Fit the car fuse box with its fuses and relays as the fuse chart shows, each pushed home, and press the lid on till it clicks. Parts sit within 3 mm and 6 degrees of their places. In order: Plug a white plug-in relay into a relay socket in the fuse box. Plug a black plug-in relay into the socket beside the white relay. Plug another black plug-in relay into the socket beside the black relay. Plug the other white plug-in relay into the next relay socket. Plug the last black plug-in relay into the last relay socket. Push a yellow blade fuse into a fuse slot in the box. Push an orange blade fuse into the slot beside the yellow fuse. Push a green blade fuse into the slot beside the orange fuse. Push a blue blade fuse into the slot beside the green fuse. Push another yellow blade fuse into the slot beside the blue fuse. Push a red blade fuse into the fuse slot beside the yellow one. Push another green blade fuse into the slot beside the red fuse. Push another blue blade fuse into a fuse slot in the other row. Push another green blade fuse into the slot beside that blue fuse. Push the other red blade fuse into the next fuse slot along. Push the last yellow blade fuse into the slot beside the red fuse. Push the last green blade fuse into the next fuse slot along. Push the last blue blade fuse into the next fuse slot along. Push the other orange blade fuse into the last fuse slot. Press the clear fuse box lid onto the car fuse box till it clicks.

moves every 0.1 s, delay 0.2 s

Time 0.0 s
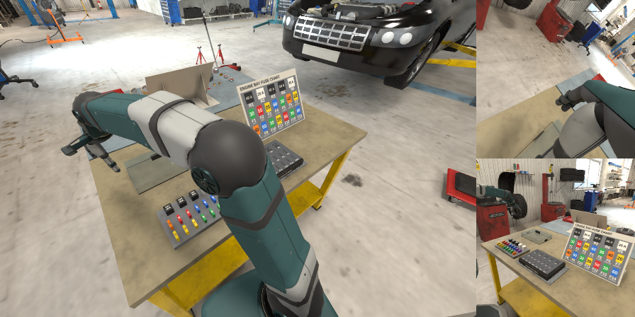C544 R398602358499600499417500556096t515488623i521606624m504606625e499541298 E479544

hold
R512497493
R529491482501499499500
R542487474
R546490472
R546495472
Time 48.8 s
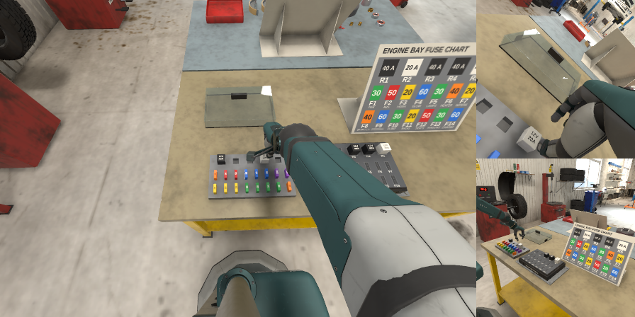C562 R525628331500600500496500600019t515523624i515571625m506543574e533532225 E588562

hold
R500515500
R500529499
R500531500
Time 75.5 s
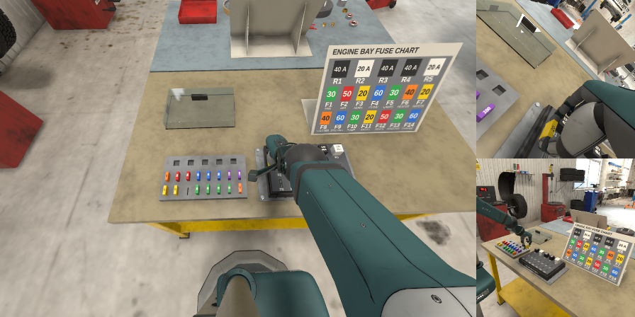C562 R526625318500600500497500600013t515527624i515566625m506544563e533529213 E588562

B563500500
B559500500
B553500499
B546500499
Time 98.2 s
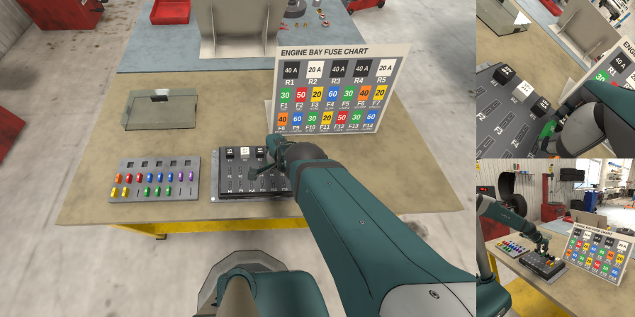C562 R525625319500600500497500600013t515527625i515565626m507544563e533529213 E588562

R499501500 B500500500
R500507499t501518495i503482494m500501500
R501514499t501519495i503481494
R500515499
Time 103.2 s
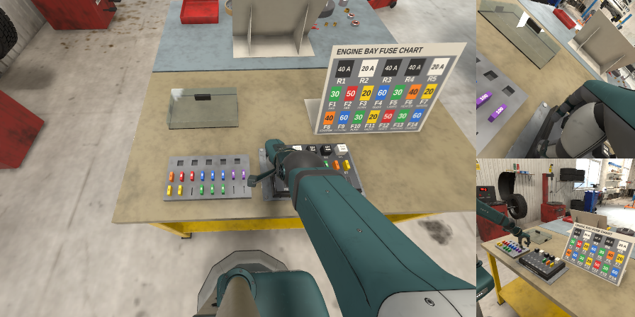C562 R526628316500600500497500600020t515522624i515571626m506543574e530529212 E588562

B452500500
B462500500
B472500500
B483500500
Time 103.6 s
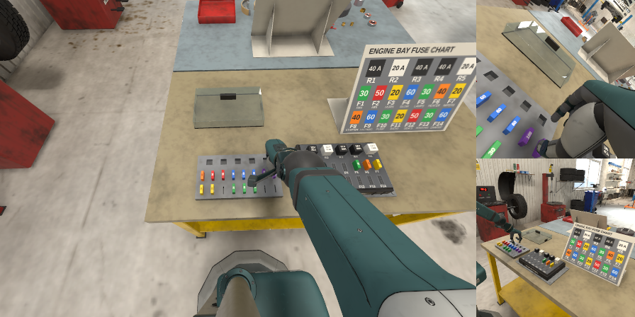C562 R526628316500600500497500600020t515522624i515571626m506543574e533529212 E588562

hold
hold
hold
hold
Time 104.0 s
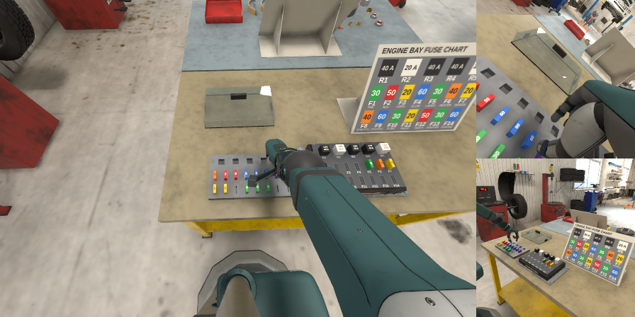C562 R526628316500600500497500600020t515522624i515571626m506543574e533529212 E588562

R498516501
R498532501500499500500
R498535501
R499526500
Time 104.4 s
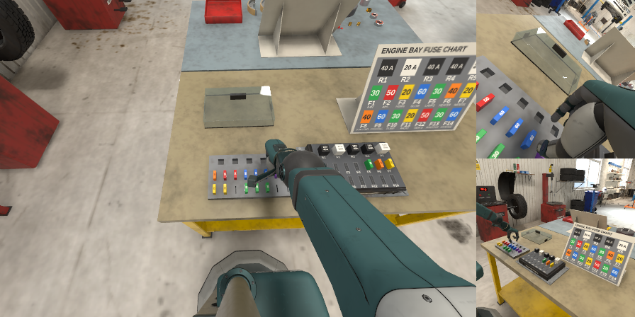C562 R525634317500600500496500600020t515522624i515571626m506543574e532530217 E588562

R500517499
R500511500
R500505500
hold
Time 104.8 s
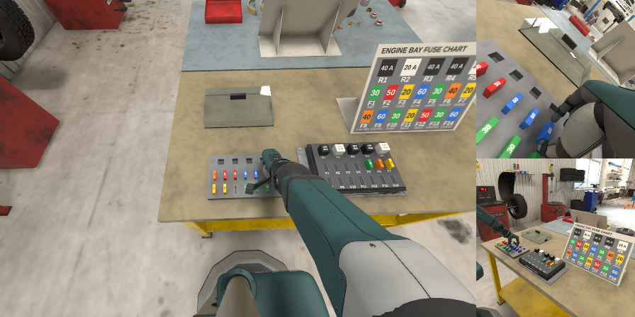C562 R525642317500600500496500600020t515522624i515571626m506543574e532531222 E588562

hold
Rt500511500i501487500
hold
Rt500511500i500493499
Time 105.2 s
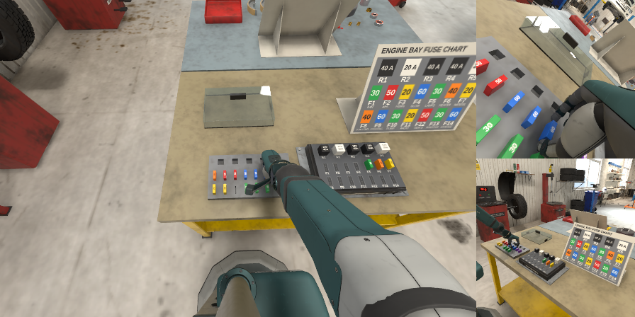C562 R525643317500600500496500600016t515525624i515569626m506543574e532531222 E588562

Rt501503499i501494498
Rt501507497i501490496m500500498
Rt501511496i502486496m500500497
R500497500m500500497
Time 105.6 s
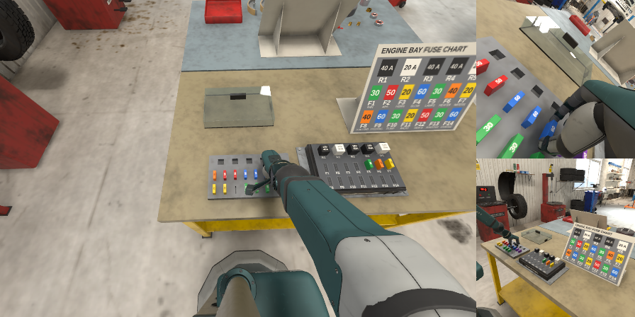C562 R525643317500600500496500600014t515526625i515566626m506543574e532531222 E588562

R500491500t501513497i501489497m500500497
R501478500t501512497m500500497
R501464501
R501460503m500500497
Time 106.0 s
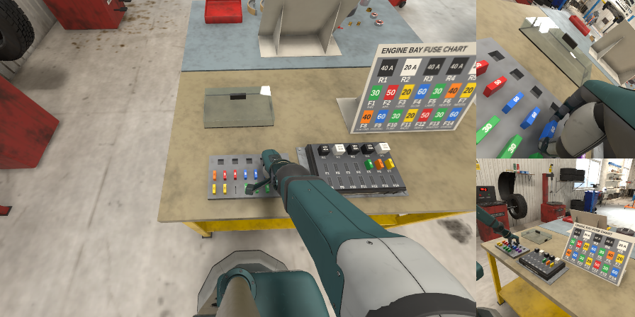C562 R525639317500600500496500600013t515526624i515565626m506544570e532530219 E588562

R501468504
R501480505i502488497m500500497
R500491503
Rm500500497
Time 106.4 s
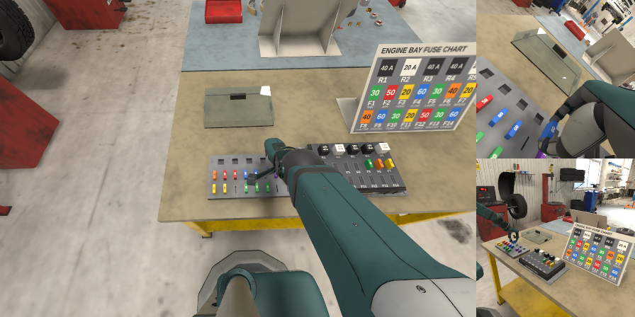C562 R525626318500600500496500600013t515526624i515565626m506544567e533529213 E588562

hold
hold
Rm500501498 B503500500
B511500500
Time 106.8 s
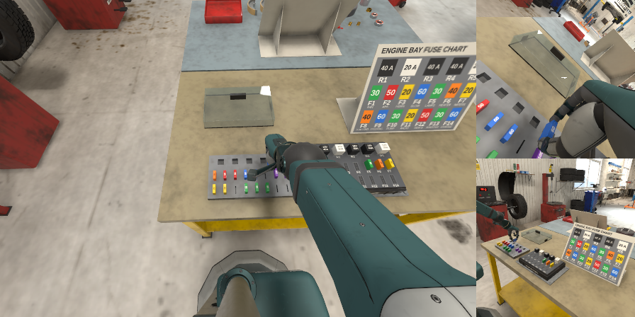C562 R525625318500600500496500600013t515526624i515565626m506544564e533529213 E588562

B523500500
B535500500
B545500500
B554500500
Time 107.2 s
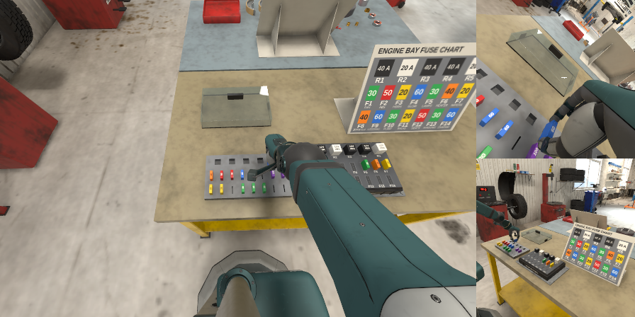C562 R526625318500600500496500600014t515526624i515565626m506545562e535529213 E588562

B560500500
B565500500
B567500500
B567500500
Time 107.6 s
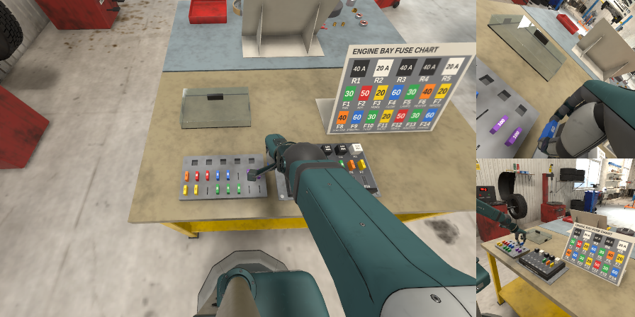C562 R525625318500600500496500600014t515526624i515565626m506545562e533529213 E588562

B563500500
B558500500
B550500500
B541500500
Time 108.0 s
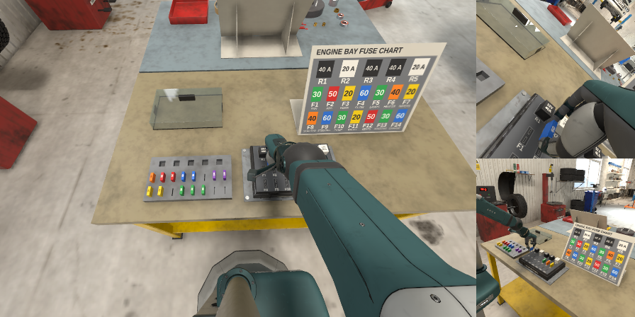C562 R525625318500600500496500600014t515526624i515565626m506545562e535529213 E588562

B530500500
B519500501
hold
hold
